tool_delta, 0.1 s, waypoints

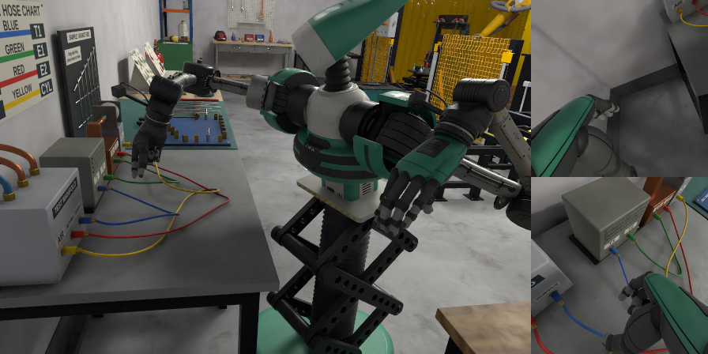R -300 374 913, -8 88 -46, -47 38 80, 36, tips 15 12 124, 15 82 126, 7 43 74, -10 40 66, -21 39 60. L 247 288 577, 0 100 0, 85 0 53, 96, tips 15 12 123, 21 -106 124, 4 -106 125, -13 -107 122, -28 -104 102. Base. Camera 520, 2 38 93, 100 -5 0

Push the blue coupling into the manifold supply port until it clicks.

R486504490499501502503t500497500i500503500m500500500r500500500l500500500 L499500500 B500500500
